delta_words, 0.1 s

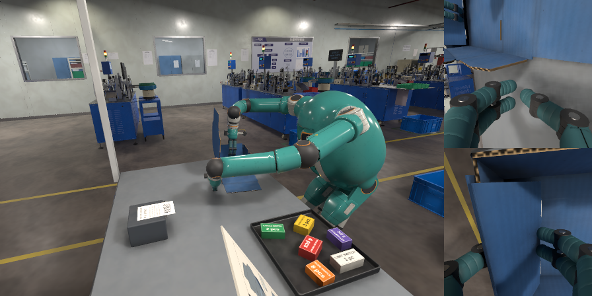R 35 464 1256, -9 99 5, 12 6 -99, 41, tips 0 -28 145, 12 30 146, -12 29 146. L -53 472 920, -9 60 79, 7 80 -60, 4, tips 0 11 146, 12 -10 147, -12 -10 147. Base. Camera 1304, -1 33 94, 100 3 0

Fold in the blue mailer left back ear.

R right 1 up 1 tipaway 4 open 3t500498500i500502500m500502500 L right 0 open 1t500500499i500500500m500500500 B500500500
